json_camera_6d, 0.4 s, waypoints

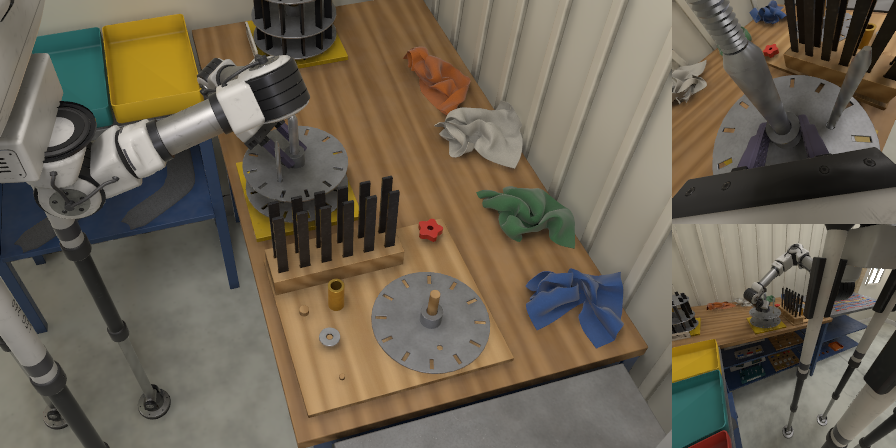R -89 -148 1490, 70 68 24, -47 69 -55, 40. Base. Camera 1987, 0 -64 -77
{"arm": {"position": [-0.089, -0.148, 1.490], "rotation": [0.540, -0.270, -0.797, -0.474, 0.685, -0.553], "gripper": 0.040}, "base": [0.000, 0.000, 0.000]}

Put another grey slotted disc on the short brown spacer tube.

{"arm": {"position": [-0.090, -0.146, 1.491], "rotation": [0.520, -0.289, -0.804, -0.474, 0.685, -0.553], "gripper": 0.056}, "base": [0.000, 0.000, 0.000]}
